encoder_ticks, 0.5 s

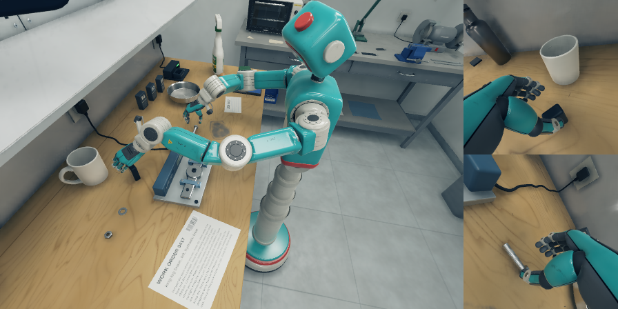R joints 75 17 -67 91 41 -85 55, 419 4 1032, 0 1 -100, 99 16 0, 34, tips 10 9 82, 14 53 83, 3 53 83, -8 54 80, -18 55 72. L joints 81 33 -54 47 41 -63 72, 541 261 1067, 37 -30 -88, -62 -78 1, 43, tips 10 -4 82, 14 -58 83, 3 -58 82, -8 -58 80, -18 -60 72. Torso joints 429. Camera 201 623 1550, 7 -68 -73, -98 -17 6
2901,2240,1281,3080,2514,1076,2679,34,10,9,82,14,53,83,3,53,83,-8,54,80,-18,55,72,2965,2419,1434,2585,2510,1334,2864,43,10,-4,82,14,-58,83,3,-58,82,-8,-58,80,-18,-60,72,429

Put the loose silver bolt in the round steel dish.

2877,2214,1261,3059,2457,1052,2760,34,10,8,82,14,53,83,3,53,83,-8,53,80,-18,55,72,2915,2420,1432,2591,2486,1380,2896,43,10,-5,82,14,-57,83,3,-58,82,-8,-57,80,-18,-60,72,429
